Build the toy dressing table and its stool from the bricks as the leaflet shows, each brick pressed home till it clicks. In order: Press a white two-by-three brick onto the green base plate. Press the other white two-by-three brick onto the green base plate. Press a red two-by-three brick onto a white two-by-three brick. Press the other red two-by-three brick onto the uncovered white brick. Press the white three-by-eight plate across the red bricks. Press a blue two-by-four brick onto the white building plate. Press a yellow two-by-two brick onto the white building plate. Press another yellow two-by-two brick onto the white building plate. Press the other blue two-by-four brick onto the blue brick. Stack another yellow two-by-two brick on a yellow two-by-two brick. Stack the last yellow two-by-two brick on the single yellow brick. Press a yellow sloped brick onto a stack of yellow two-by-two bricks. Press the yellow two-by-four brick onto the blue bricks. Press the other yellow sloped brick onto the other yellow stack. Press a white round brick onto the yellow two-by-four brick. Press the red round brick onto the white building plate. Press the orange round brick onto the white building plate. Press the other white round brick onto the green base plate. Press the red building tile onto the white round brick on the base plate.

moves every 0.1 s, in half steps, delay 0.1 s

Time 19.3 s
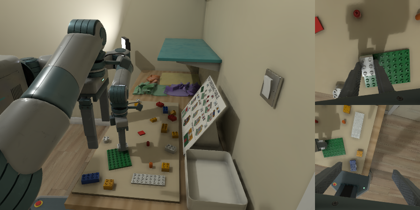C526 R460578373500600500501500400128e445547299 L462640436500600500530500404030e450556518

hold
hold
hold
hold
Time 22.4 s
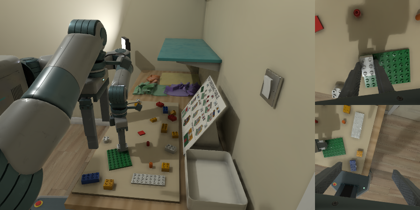C526 R460578373500600500501500400128e445547299 L462641436501600500531500405030e450556518

hold
L498510502500498500500
hold
L498512502498498498500
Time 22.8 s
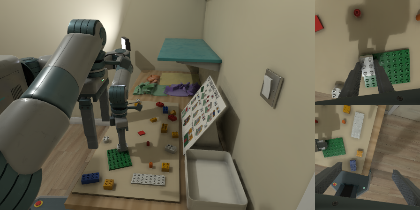C526 R460578373500600500501500400128e445547299 L462641436500600500531500405030e450556518

hold
L498514500496500497500
hold
L500516500496500497500
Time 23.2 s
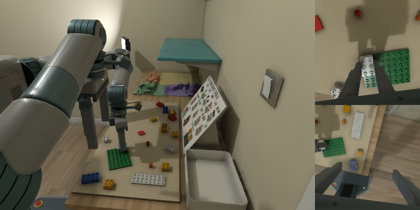C526 R460578373500600500501500400128e445547299 L462641436502600499531499405030e450556519

L500514500
L500516500496500497500
L500520500
L500522500
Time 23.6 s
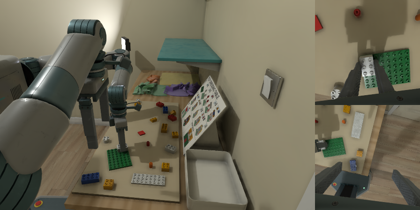C526 R460578373500600500501500400128e445547299 L462641436502600498531498405030e449557519

hold
L500524500500500500500
L498526502
L498528502502500502500
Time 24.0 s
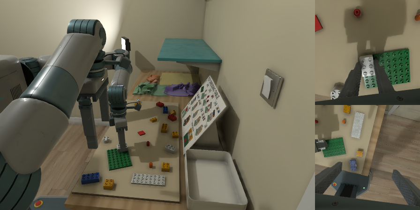C526 R460578373500600500501500400128e445547299 L462641436502600498531497405030e449557519

L498530502
L497530504
L500500500498500500500
hold
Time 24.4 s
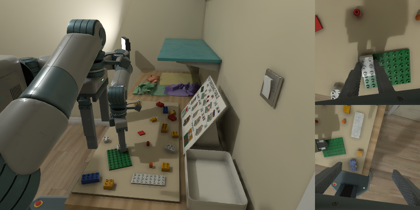C526 R460578373500600500501500400128e445548299 L462641435502600499531498405030e450557519

hold
hold
hold
hold
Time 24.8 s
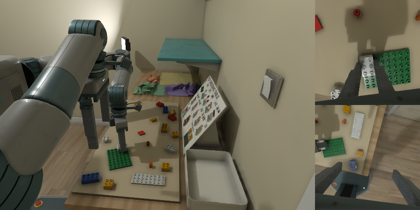C526 R460578373500600500501500400128e445547299 L462641435502600498531498405030e450557519

hold
hold
R500502502500500500460 L500500500500500500514
R508510512500504500460e501492504
R521522527500506500460e504484511
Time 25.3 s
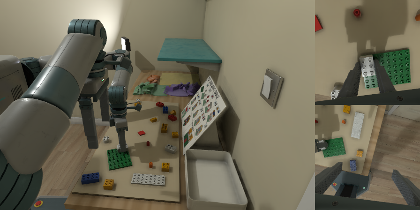C526 R460578373500600500501500400113e445547299 L462641435502600498531498405045e450557519

R540538546500512500464e508470522
R555554565500516498500e512456535 L498496502
R570568579500522498500e518452552 L499480506502500500500
R579576586500524498500e530476569 L501460515
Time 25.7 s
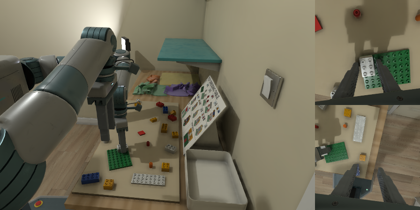C526 R467585381499600500494500400052e447540304 L462641436502600499531498405044e450557519

R582582591500526498500e541506585 L512442541502496500500
R584582594502526498500 L525436572502492500500
R585584596502526498500 L537448605502486500500
R585584596501526496500 L544466629500484500517
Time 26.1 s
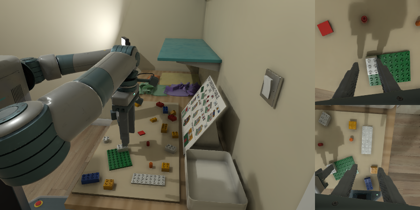C526 R479596394499600499481499402052e452541315 L464634441502600500533499405044e447552523

R585584596501524496500 L550480642500482502500e432498601
R583584595501526496500 L551488646500482500500e429500596
R584584594500526498500 L553492649503482494500e431496582
R584586594500526498500 L555494649509482487500e432502577
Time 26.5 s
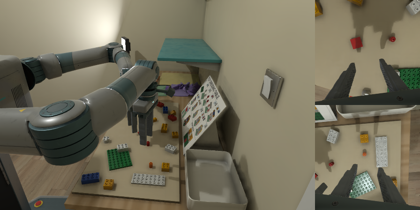C526 R495612412499600499466499406052e459550337 L473629466501600499543499410061e433550544

R584584594501526496500 L557494649512482480500e437502565
R584582594501524496500 L559496650514482478500
R577580586501524496500 L558498652515482476500
R569574576503520496500 L558498652517482477500
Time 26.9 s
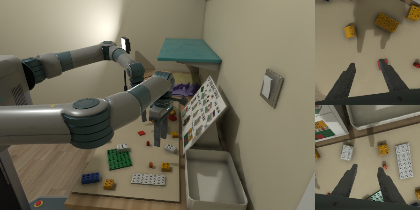C526 R507624425499600499454499411052e461556354 L481629488509599504551499414061e424551552

R552560557503516496500 L558500652517482475500
R536544537501512496500 L558500652519482477500e452512538
R519526520 L556502651519482477500e457508531
L556504651519482477500
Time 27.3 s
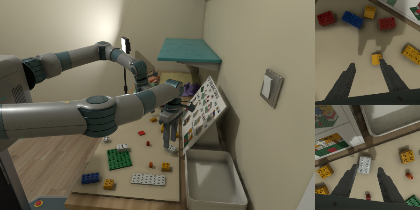C526 R517635437499600500445499417052e459564375 L493629517522596516560499420061e413553562

L556506651519482477500
L556506651521482477500
L554508643520484479500
L547514627518486481500
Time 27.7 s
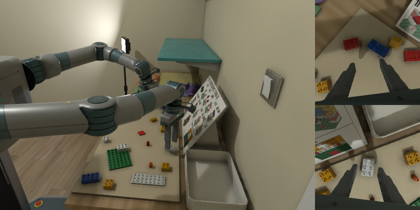C526 R518636437500600500444500417052e458564376 L502631542531591528568500427061e407555565

L535518594515488485500e502516500
L523522561e507512497
L512516531e511506494
hold
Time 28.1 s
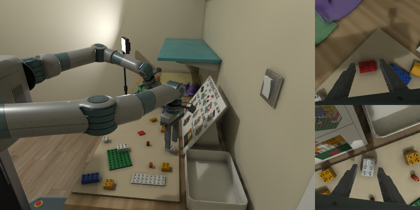C526 R518636437500600500444500417052e458564376 L507634557535586537572500431061e407557566

hold
L498498498500500498500
hold
hold
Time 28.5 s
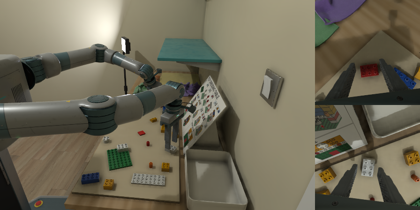C526 R518637437500600500444500417052e458564376 L508635559536585538573500431061e407557565

hold
R496498497
R494496497 L499496496
hold
hold
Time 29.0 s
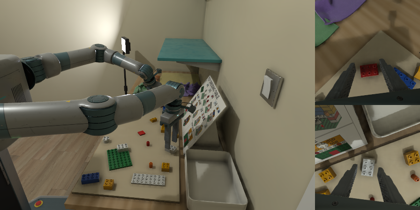C526 R518636437500600500444500417052e458564376 L508635559536585537573499431061e407557566

hold
hold
R497514495
R497530495
R497538495
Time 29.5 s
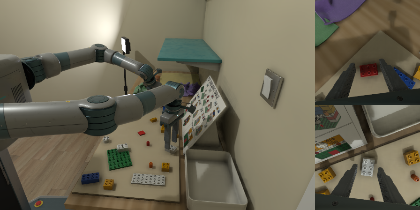C526 R518637437500600500444500417052e459564375 L508635558536585537573499431061e407557565

R496530497502498500500
R496518497
R496508497500500500460
R498502498500500500460
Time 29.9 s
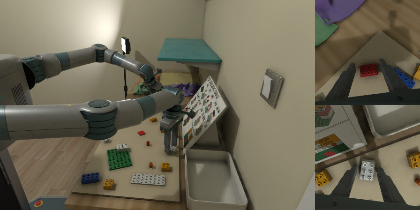C526 R518643437500600500445500417052e458567375 L508635558536585537573499431061e407557565

R498498498500500500460
R496498497500500500490
R496496497500500500490
R496496497500500500490
hold
R496498499
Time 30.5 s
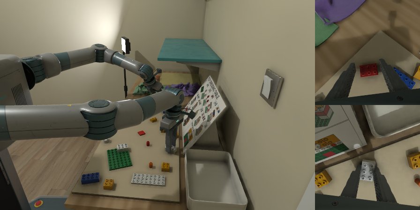C526 R518643437500600500445500417030e458567376 L508635558536585537573499431061e407557565

hold
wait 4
R485482491500494498500
R470466484500486498500
R443456471500472500500
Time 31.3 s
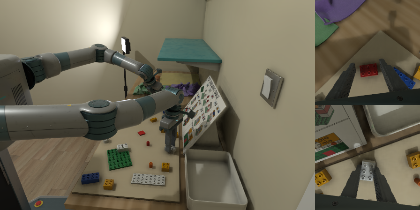C526 R516641436501600500447500415030e459566372 L508635558536585537573499431061e407557565

R417456457502458502500
R389462444502444502500
R370468434500434502500
R357478428500428502500
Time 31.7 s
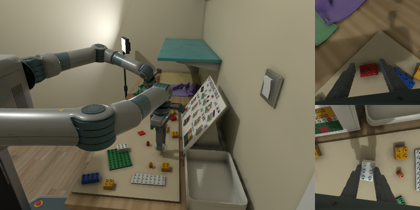C526 R504635430501600500468501405030e461563358 L508635558536585537573499431061e407557565

R353486427499426504500
R357500430499430504500
R368512434497434504500
R394522447497448504500
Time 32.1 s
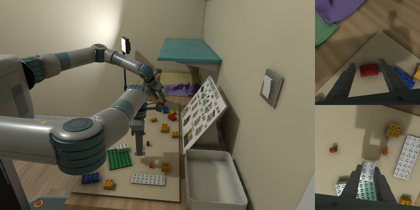C526 R478634417501600501513501401030e459561334 L508635558536585537573499431061e407557565

R426524463499462504500
R455520479499478504500
hold
R491504494
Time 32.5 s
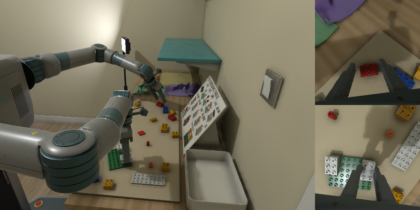C526 R469638413500600500529500404030e458563328 L508635558536585537573499431061e407558565

hold
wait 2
R500502498500498498500
R500508498500496498500
R500510498
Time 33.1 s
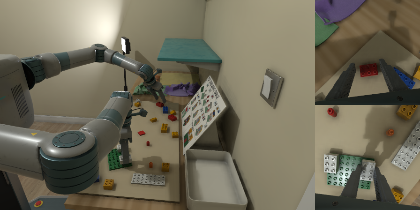C526 R469638412500600500530500404030e458563328 L508635558536585537573499431061e407558565

R500512500
R500510500
R498512500
R498514500
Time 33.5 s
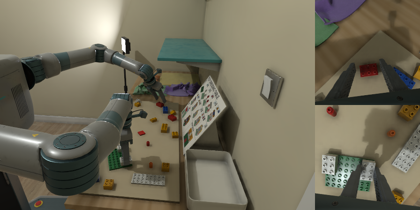C526 R469640412500600500531500405030e458565328 L508635558536585537573499431061e407557565

R498516498
R498522498
R498528498
R498524498
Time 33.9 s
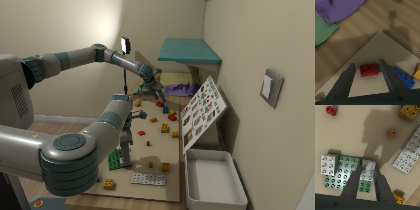C526 R469641413500600500531500405030e458566329 L508635558536585537573499431061e407557565

R498524498
hold
hold
R498512498 L499518496502498500495
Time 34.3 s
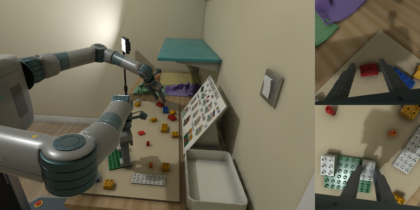C526 R469641413500600500531500405030e458566329 L508635558536585537573499431061e407558565

R496500497 L499536496
R496498497 L499542496
R496498497500500500515 L498532498
R496498497500500500513 L496518497
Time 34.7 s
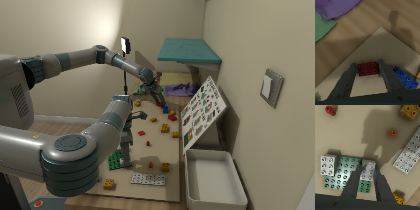C526 R469641413500600500531500405045e458566328 L508641558536585539573500432056e409560565

hold
hold
L498498498500500500460
L498496500500500500460
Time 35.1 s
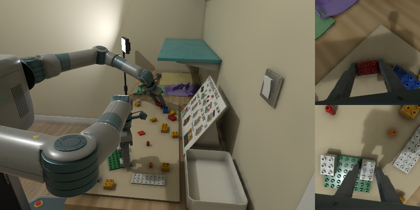C526 R469641412500600500531500405043e458566328 L508643558536585538573500432056e409560565

L498496500500500500460
L498496498500500500490
L498496498500500500490
L498498498500500500490
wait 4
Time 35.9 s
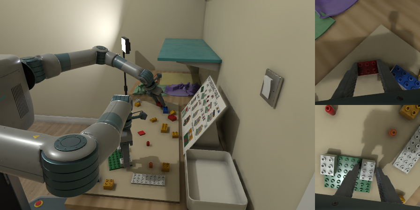C526 R469641412500600500531500405043e458566328 L508643558535585538573500432046e409560564

R498480500 L498476498
R501458494 L495456493
R512436472500506500500 L487448463
R525426442500512500500 L471454427
R542428408500520500500 L458470388
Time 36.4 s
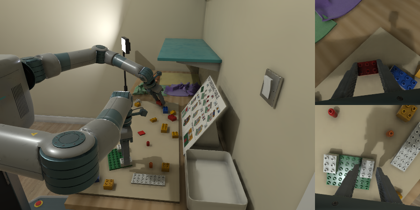C526 R469636412500600500531500405043e458563327 L508638557536585538573500432046e408559565

R554434386500524500525 L452486367e535488476
R561444371500528500500e462468403 L455508373
R564450368500528500500e459474407 L462528393
R565458364500530500500e459476417 L474540432
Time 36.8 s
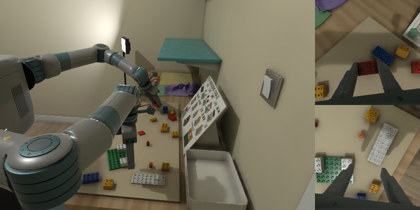C526 R479624392500600500516500401068e451555309 L500635535536585539573500432046e413557561

R565466364500530500500 L484544464
R562476369498528500500 L492532488
R555484382498526500500 L497516495500500500515
R542498410498518500500 L498504498500500500510
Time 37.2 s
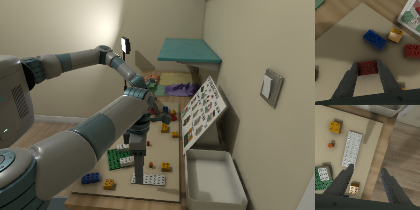C526 R490619371500600500500500400068e445553297 L498642529535585539573500432049e416560560

R526510440500512500500 L498500498
R512512468
R505508485 L498496500
R501502494498502498500 L498480500498500502500
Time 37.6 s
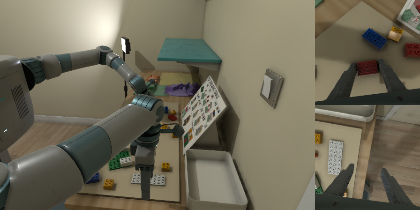C526 R495620361499600501493500400068e443554294 L498642529535585539573501432056e416560560

L496464499493500507500
L494462497480500519500
L493468495465500532500
L493480493455500542500
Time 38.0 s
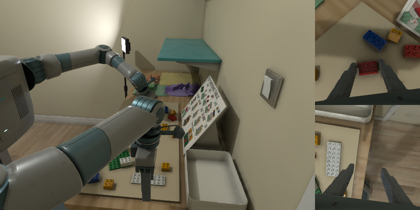C526 R495621361500600500492500400068e443554293 L498638529530589533573501432056e414557561

L492488490451500545511
L492492488456500540500
R498498500 L494494489463500534500
L496496491476500520500
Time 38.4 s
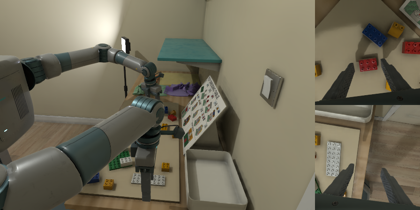C526 R495621361500600500492500400068e443554293 L497637528509599511573501432067e416556560

hold
hold
hold
hold
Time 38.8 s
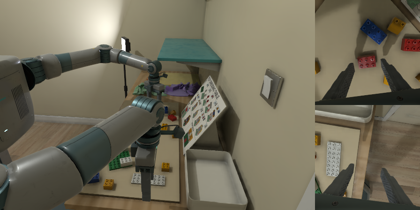C526 R495620361500600500492500400068e443554293 L496636527500600500573500432067e417557558

hold
hold
R498500500
L498498502
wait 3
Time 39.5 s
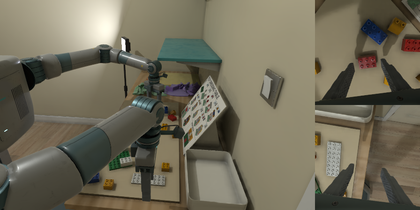C526 R495621361500600500492500400068e443554294 L496636527500600500573500432067e417557558

hold
L498516500500500502500
L498534500
L498542500
L498536498
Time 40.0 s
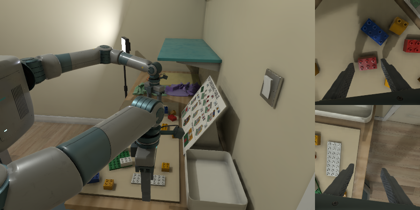C526 R495621361500600500492500400068e443554294 L496641527499600500573500432067e418559558

L498522498
L498508498500500500460
L498500500500500500460
L498498500500500500460
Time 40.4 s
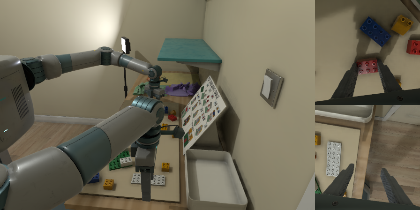C526 R495621361500600500492500400068e443554294 L496644527499600500573501432047e418560558

L498498500500500500490
L498498498500500500490
L498498498500500500490
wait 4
L496478491500498498500
L494460480500494498500
L487438451500488500500
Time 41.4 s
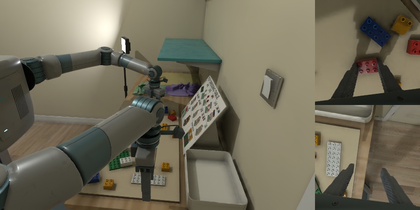C526 R495621361500600500492500400068e443554294 L496643527499600500573501432047e418560558

L479430421500480500500e517464485
L471440386500470502500
L465456363500464500500
L460474350500460502500
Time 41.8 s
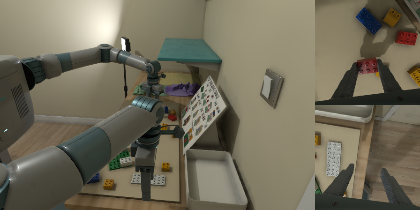C526 R495621361500600500492500400068e443554294 L494633516500600500580500440047e419555557

L458482345500460500500
L459486343498458502500e558484442
L459488343498458500500
L459490343498458500500
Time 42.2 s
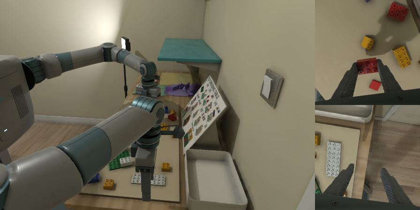C526 R495621361500600500492500400068e443554294 L488630491500600501591500460047e427553550

L457492343498458500500
L459494343498458502500
L459498343498458502500e571494397
L459500343500458502500e567490393
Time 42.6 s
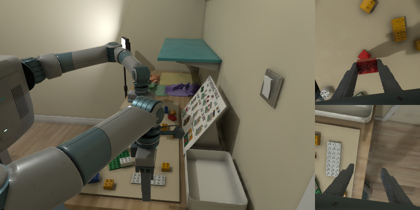C526 R495621361500600500492500400068e443554294 L482629465500600500598500483047e438550537

L459502343500458500500
L459504343500458500500
L458508345498460500500
L460512356498462500500
